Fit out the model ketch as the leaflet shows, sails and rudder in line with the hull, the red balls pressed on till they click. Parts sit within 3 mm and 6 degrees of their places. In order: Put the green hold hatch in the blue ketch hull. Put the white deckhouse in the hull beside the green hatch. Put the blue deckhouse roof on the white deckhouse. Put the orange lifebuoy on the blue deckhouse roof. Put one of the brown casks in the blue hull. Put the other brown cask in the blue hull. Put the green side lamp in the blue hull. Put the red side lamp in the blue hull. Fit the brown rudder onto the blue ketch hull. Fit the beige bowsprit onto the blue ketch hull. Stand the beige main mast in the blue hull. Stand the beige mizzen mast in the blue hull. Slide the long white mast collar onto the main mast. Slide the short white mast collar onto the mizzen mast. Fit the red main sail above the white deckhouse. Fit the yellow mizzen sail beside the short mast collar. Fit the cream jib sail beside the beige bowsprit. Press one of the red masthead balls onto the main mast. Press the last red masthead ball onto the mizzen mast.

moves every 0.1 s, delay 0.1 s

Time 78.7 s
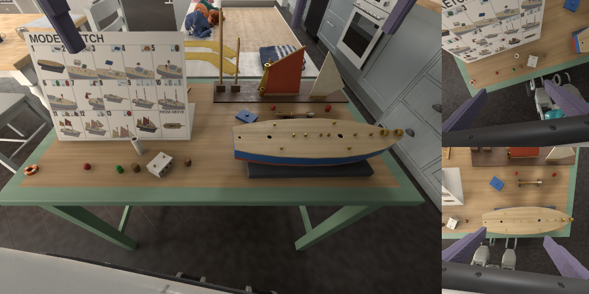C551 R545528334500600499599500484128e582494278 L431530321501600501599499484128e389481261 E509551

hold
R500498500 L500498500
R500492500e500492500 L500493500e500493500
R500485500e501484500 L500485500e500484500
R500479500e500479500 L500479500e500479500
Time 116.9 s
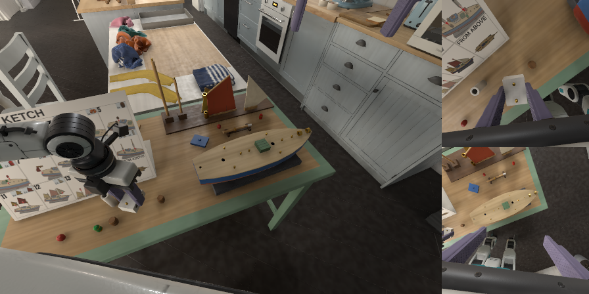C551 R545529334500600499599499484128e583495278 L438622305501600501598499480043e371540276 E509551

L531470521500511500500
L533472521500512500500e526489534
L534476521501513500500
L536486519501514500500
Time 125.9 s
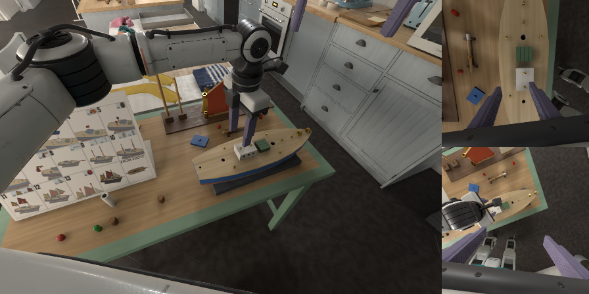C551 R545529334500600499599500484128e583495278 L509605348501600501554500416065e441536314 E509551

L474503521500482500500
L473503522500483500503
L473504522500483500500
L473507521501483500503
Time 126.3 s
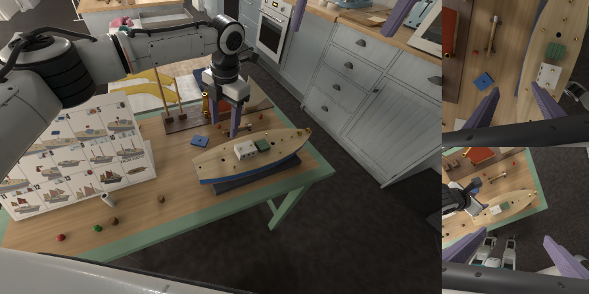C551 R545529334500600499599500484128e583495278 L497606357501600500575499433071e434537314 E509551

L475516521501484500500
L475527523500486500503e496510499
L476535523500487500500
L477536522501487500503
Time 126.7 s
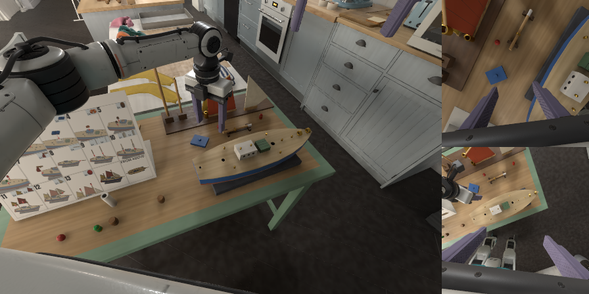C551 R545529334500600499599500484128e583495278 L486615367501600501588499453077e432542314 E509551

L481532518501489500500
L485526514501491500500
L490519509501494500500
L493513507501496500500
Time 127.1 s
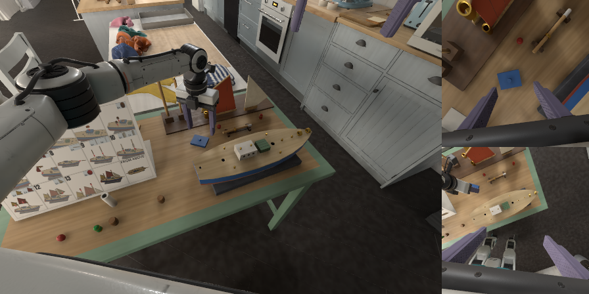C551 R545529334500600499599500484128e583495278 L478628374501600501595499467080e434548313 E509551

L496507505500497500500
L498504503
L499501501
hold
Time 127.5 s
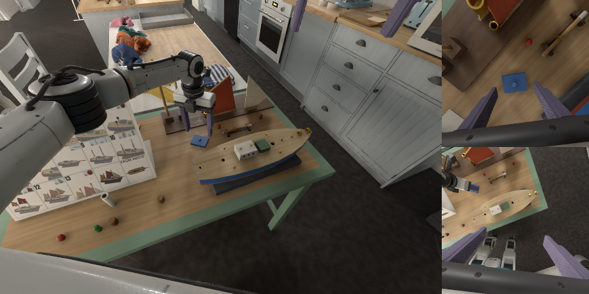C551 R545529334500600499599500484128e583495278 L476631376501600501596499471080e435549313 E509551

hold
L500500500
L500501500500500500503
L499506500
L499513499500500500497
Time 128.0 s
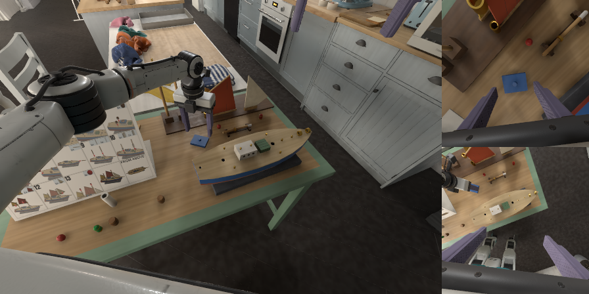C551 R545529334500600499599500484128e583495278 L476631376501600501596499471082e435550313 E509551

L499520499
L499525499
L499522500
L499516500500499501496
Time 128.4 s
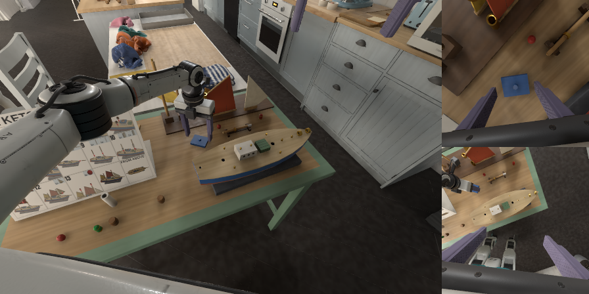C551 R545529334500600499599500484128e583495278 L476640375501600501596499471077e438555312 E509551

L500509500
L500506500
hold
hold
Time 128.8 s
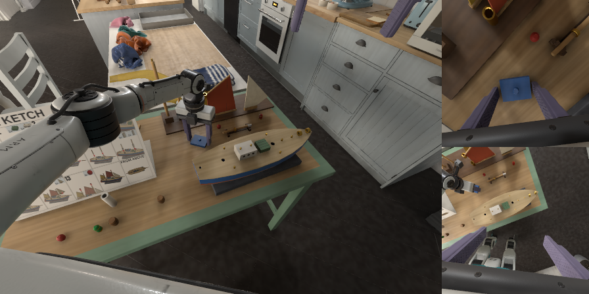C551 R545529334500600499599500484128e583495278 L475644375500600501596500471074e440557312 E509551

hold
L500500500500500500495
hold
hold
hold
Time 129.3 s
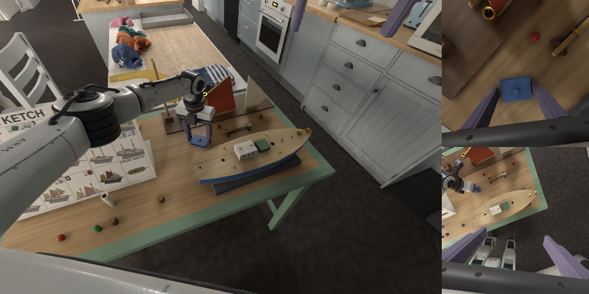C551 R545529334500600499599500484128e583495278 L476644375500600501596500471069e440557312 E509551

L500500500500500500495
hold
L500500500500500500495
hold
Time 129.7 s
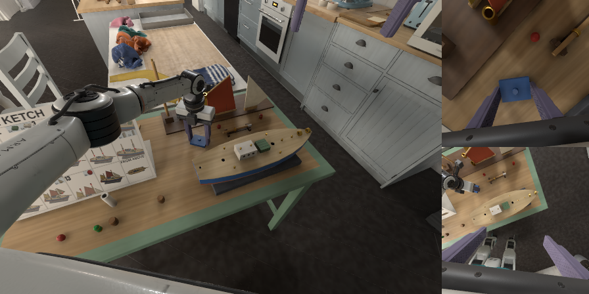C551 R545529334500600499599500484128e583495278 L476644375500600501596500471064e440557312 E509551

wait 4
L500490500
L501479500e490486503
L501466500e487479504
L501458498e486477504
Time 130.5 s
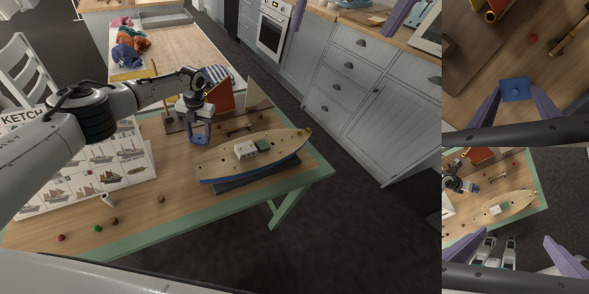C551 R545529334500600499599500484128e583495278 L476638375500600502596500471064e436551313 E509551

L504454497500498499500e488477503
L509457494499496500500e493478501
Re501499500 L517461489499492500500
L524466484499488500500
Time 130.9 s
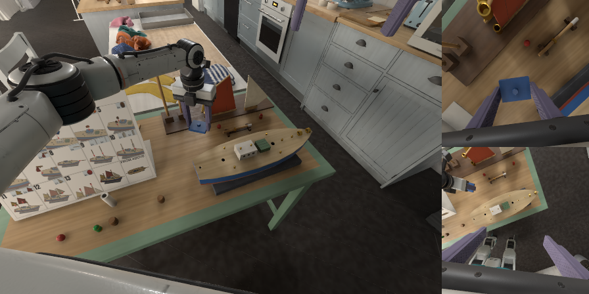C551 R545528334500600499599499484128e582494278 L479618374501600502597500476064e432540314 E509551

L527468482500486500500
L528474480500486500500
L529484478500485500500
L530493476499484500500
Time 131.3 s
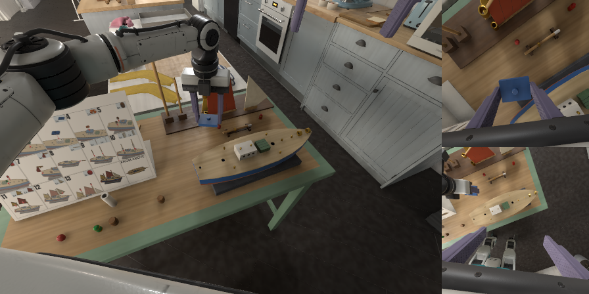C551 R545529334500600499599500484128e583495278 L489607367500600502600500494064e434536314 E509551

L531497474499483499500
L531498473500483499500
L530500473500483500500
L529501473500484500500
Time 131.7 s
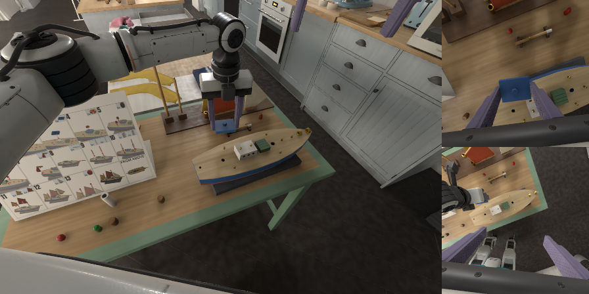C551 R545529334500600499599500484128e583495278 L504605354500600502598499522064e440536314 E509551

L526503476500488500500
L521505479499493499500
L515505484
L510505489
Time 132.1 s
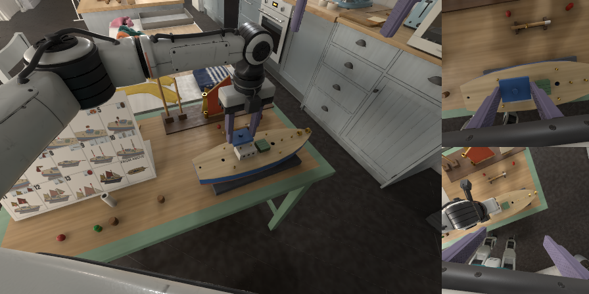C551 R545529334500600499599500484128e583495278 L514606344500600502593499537064e445537314 E509551

L507503493500500500500
L504502496
hold
hold
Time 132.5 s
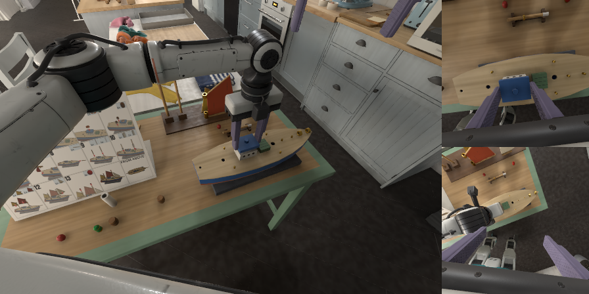C551 R545529334500600499599500484128e583495278 L517608341500600502593499537064e447538314 E509551

hold
L500501500
L500501500500499500500
L500501500
hold
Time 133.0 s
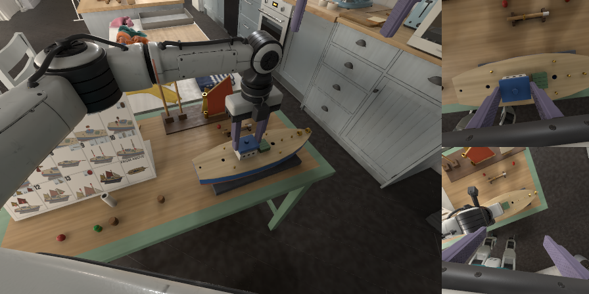C551 R545529334500600499599500484128e583495278 L517608341500600502593499538064e447538314 E509551

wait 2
L500501500
L500502500
L500503500
L500503500
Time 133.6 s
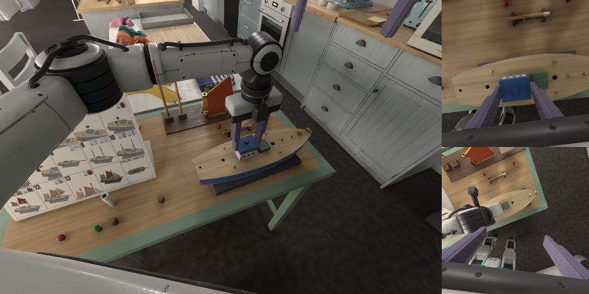C551 R545529334500600499599500484128e583495278 L517609341500600502593499538064e447538314 E509551

L500503500
L500502500
hold
hold
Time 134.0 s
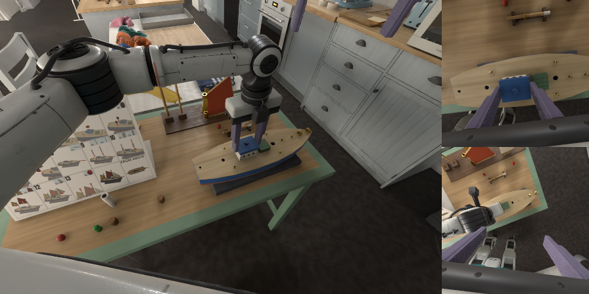C551 R545529334500600499599500484128e583495278 L517610341500600502593499538064e447539314 E509551

L500502500
L500503500e500498500
L500504500
L501503501
hold
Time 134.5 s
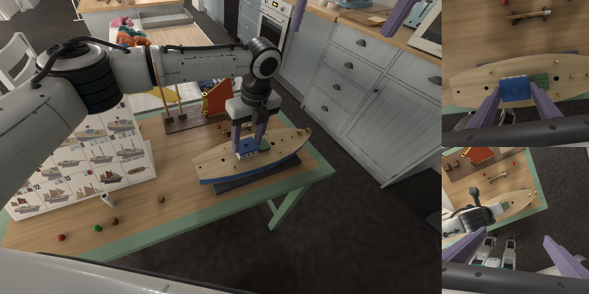C551 R545529334500600499599500484128e583495278 L517611341500600501593500538064e447539314 E509551

L500502500
hold
hold
L500502500500500500514
L500502500500500500512
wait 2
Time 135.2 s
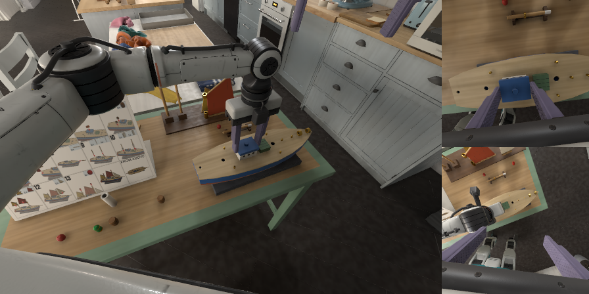C551 R545529334500600499599500484128e583495278 L517611342500600501593500538064e447539314 E509551

hold
hold
hold
hold
L500489500
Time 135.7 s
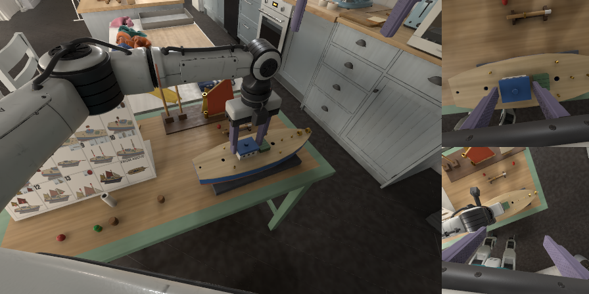C551 R545529334500600499599500484128e583495278 L517611341500600501593500538076e447539314 E509551

L497478499
L485476500
L470481501
L458490501500501500500
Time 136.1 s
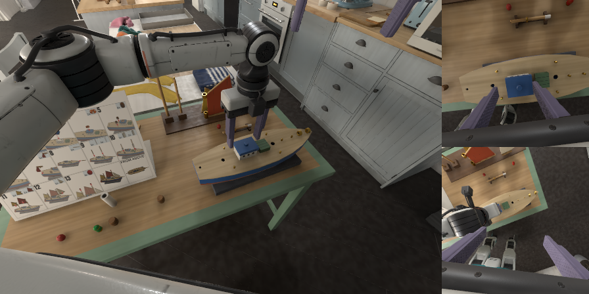C551 R545529334500600499599500484128e583495278 L510602341500600502593499538076e440535314 E509551

L452498501e453496498
L449502501e452497495
L448502501e453500492
L447504500e454502489
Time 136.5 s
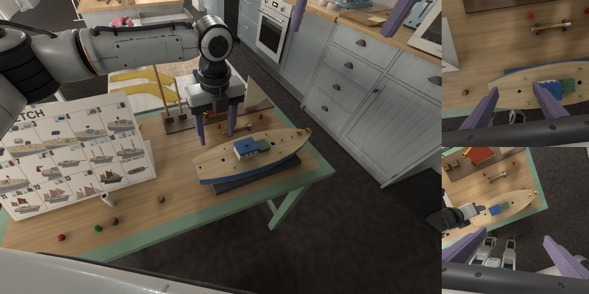C551 R545529334500600499599500484128e583495278 L488602342500600502593499537076e419534312 E509551

L447506499e455503486
L447506495e455503482
L448506490499500501503e456502479
L448507487
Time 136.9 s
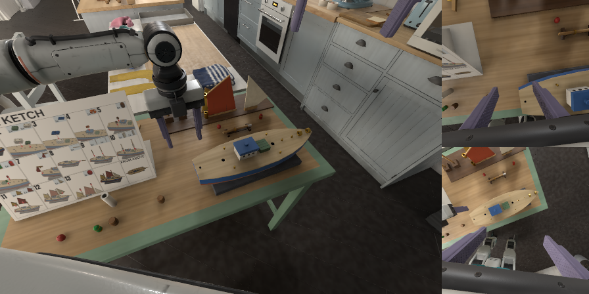C551 R545529334500600499599500484128e583495278 L465605339500600502593499537076e398535304 E509551

L448507487500500500497
L448507486
L448507486
L449507485499500501500
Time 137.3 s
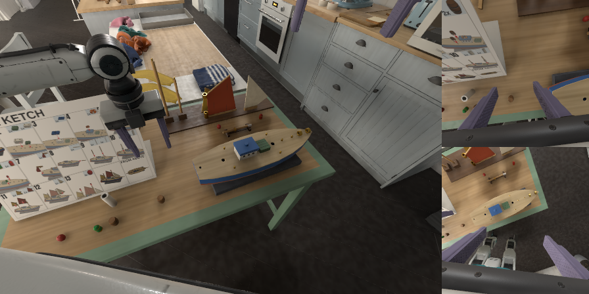C551 R545529334500600499599500484128e583495278 L442608333501600503593498537073e380537289 E509551

L450506484499500501497
L451507481
L451508479
L451509478
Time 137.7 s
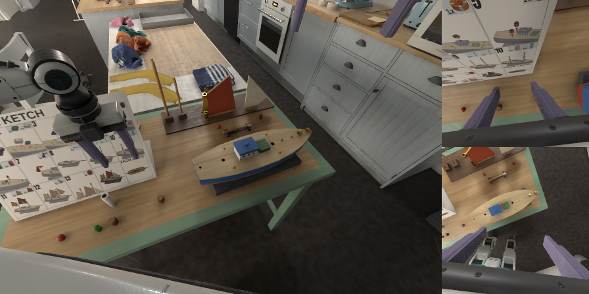C551 R545529334500600499599500484128e583495278 L421611325501600502593499537070e368538270 E509551

L451510477499500501496
L452509476
L453508476
L453507476500500500500
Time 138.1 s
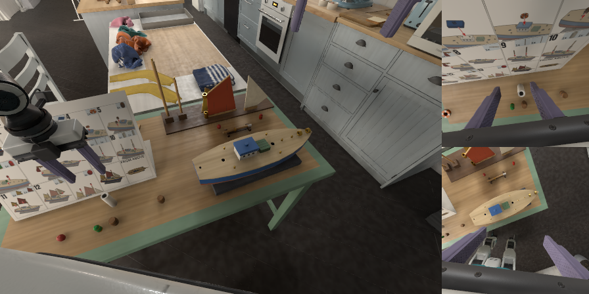C551 R545529334500600499599500484128e583495278 L399615315500600502593499537066e361537250 E509551

L452506476500500500497e495499456
L453506476e498500459
L455506476e500499463
L459509470e503497462
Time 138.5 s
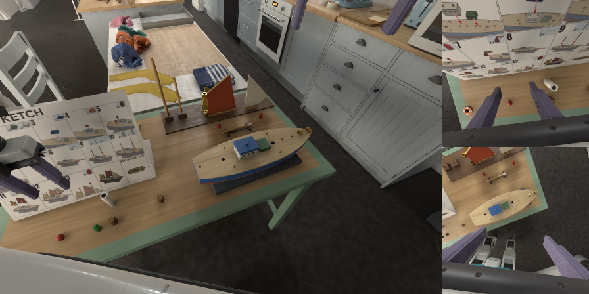C551 R545529334500600499599500484128e582495278 L381617305501600502593499537063e360535235 E509551

L464513465500500501497e505496461
L467514461e507496462
L469514461e509496464
L468516460e510496467
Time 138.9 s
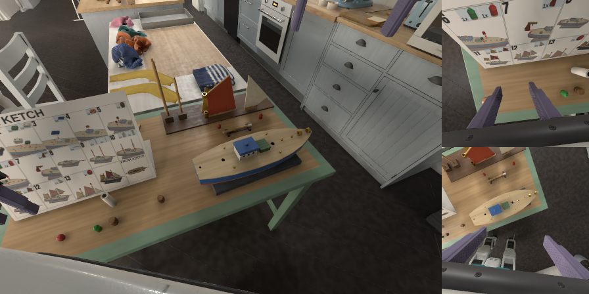C551 R545529334500600499599500484128e583495278 L364623287500600502593499536060e364534214 E509551

L468517461500500500496e510497471
L473514466e509498476
L480511471e508499482
L486508479
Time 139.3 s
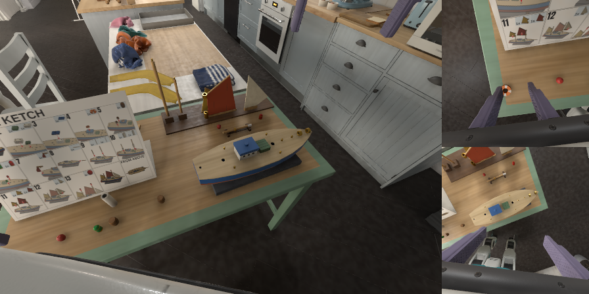C551 R545529334500600499599500484128e583495278 L353630272501600502593499536056e368533203 E509551

L490506486
L493504492
L496502495
hold
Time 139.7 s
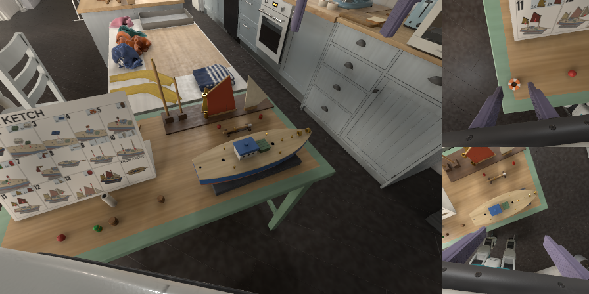C551 R545529334500600499599500484128e583495278 L349632268500600502593499536056e369533201 E509551

hold
hold
L500506501499500500503
L500512501499500500496
L500519500
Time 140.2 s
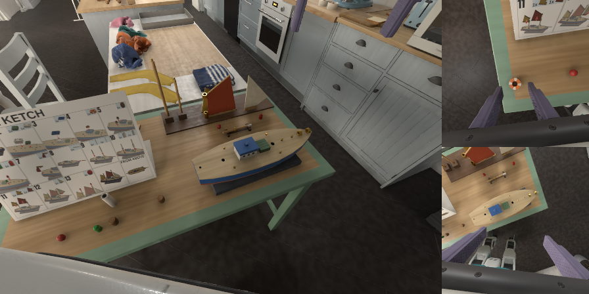C551 R545529334500600499599500484128e583495278 L349634268500600501593499536056e368533202 E509551

L500523499500499501495
L500520499e497507506
L500515500e498507504
L499509500500500500495
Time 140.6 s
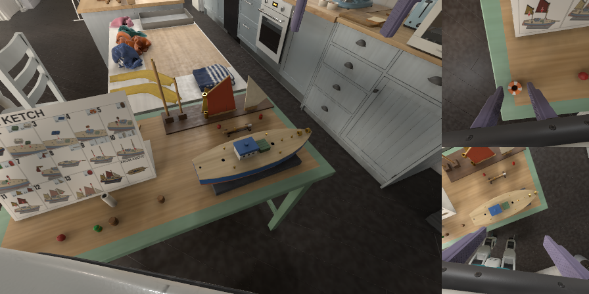C551 R545529334500600499599500484128e583495278 L349642267500600501593500537054e367536205 E509551

L500505500
hold
L500501500
hold
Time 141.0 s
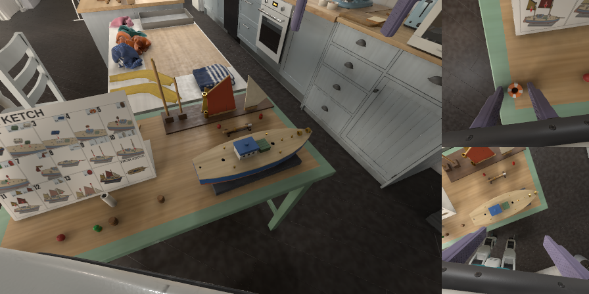C551 R545529334500600499599500484128e583495278 L349644267500600501593500537049e367536206 E509551

hold
hold
hold
L500500500500500500496
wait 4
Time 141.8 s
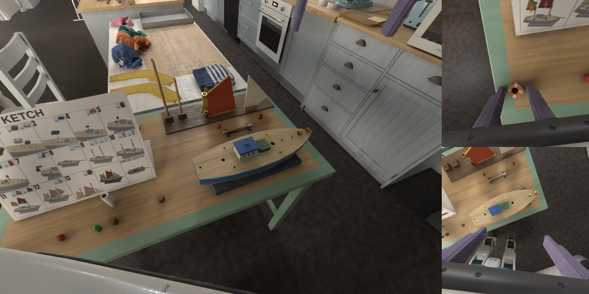C551 R545529334500600499599500484128e583495278 L349644267500600501593500537045e367536206 E509551

L500500500500500500496
hold
L500500500500500500496
hold
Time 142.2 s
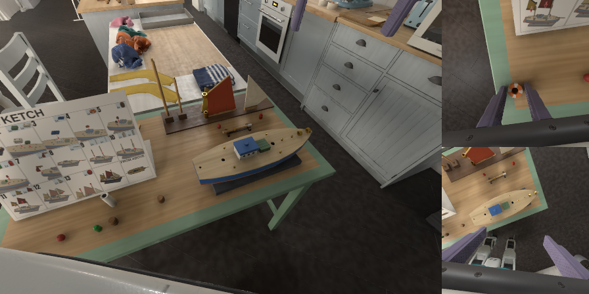C551 R545529334500600499599500484128e583495278 L349644267500600501593500537037e367536206 E509551

L500500500500500500496
hold
L500500500500500500496
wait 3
L500500500500500500496
hold
hold
L500489502
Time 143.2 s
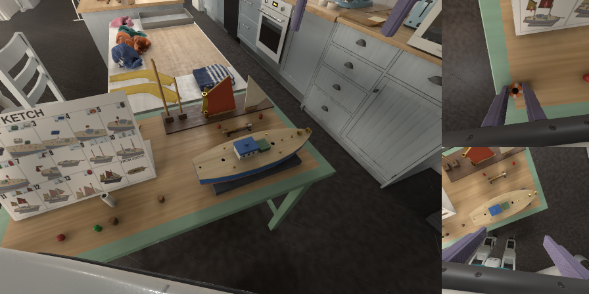C551 R545529334500600499599500484128e583495278 L349644267500600501593500537031e367536206 E509551

L501478505
L505469510
L509466517500501500500e500496500
L517472526500502500500e496500509
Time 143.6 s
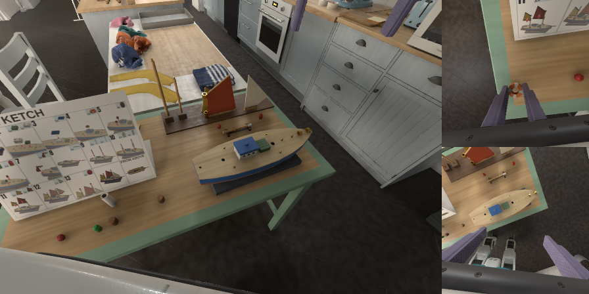C551 R545529334500600499599499484128e583495278 L350636270499600501593500537031e367534205 E509551

L524479533500503500500e492501519
L529483537500503499500e490502526
L531483538500503499500e490503529
L531483538500503500500e491504532
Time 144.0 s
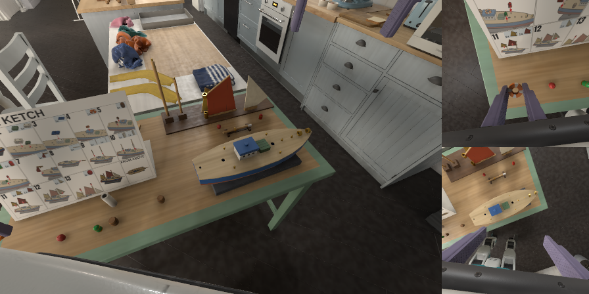C551 R545529334500600499599499484128e583495278 L361625285500600501594500533031e363534215 E509551

L531485538500503500500
L533486535501504499500
L535486531501505499500
L540488526500507500500
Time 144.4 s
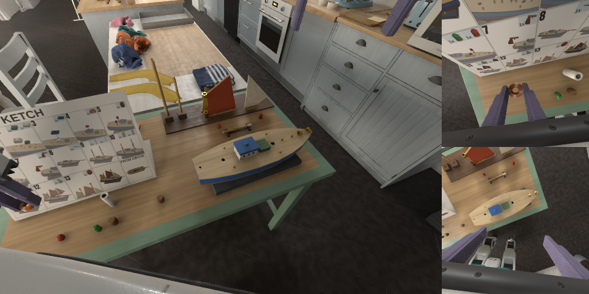C551 R545529334500600499599499484128e583495278 L375617301500600502596500528031e361535230 E509551

L544490523500508500500
L546490523500508500500
L547490523500509499500
L547491523500509499500
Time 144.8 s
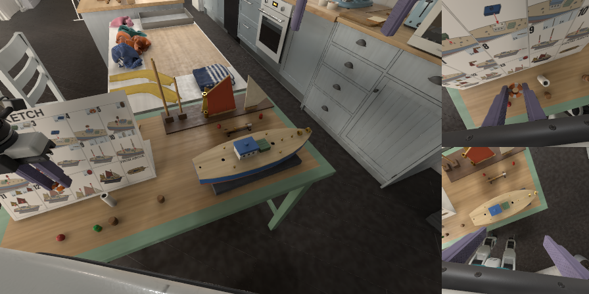C551 R545529334500600499599499484128e583495278 L395613312500600502599500516031e361536247 E509551

L546491523500508500500
L545491523500508500500e513499545
L545490523501508499500
L545490522501508499500
